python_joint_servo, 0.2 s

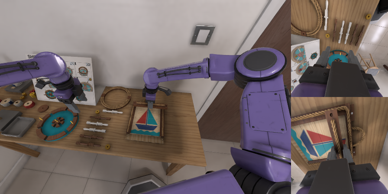R joints 121 28 48 98 -43 -74 3, 512 -136 72, 0 0 -100, 94 -34 0, 25. L joints 141 37 40 101 -27 -87 -44, 504 213 183, 0 0 -100, -94 33 0, 59. Torso joints 681. Base. Camera 127 -17 595, 64 -15 -75, -22 -98 0
right.servo_j([2.120, 0.492, 0.836, 1.710, -0.742, -1.299, 0.059])
right.gripper.move(0.025)
left.servo_j([2.466, 0.642, 0.698, 1.758, -0.477, -1.514, -0.762])
left.gripper.move(0.059)
torso.move(0.681)
base.move(0.000, 0.000, 0.000)

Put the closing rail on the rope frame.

right.servo_j([2.189, 0.482, 0.826, 1.890, -0.775, -1.232, 0.185])
right.gripper.move(0.000)
left.servo_j([2.466, 0.642, 0.697, 1.759, -0.478, -1.514, -0.761])
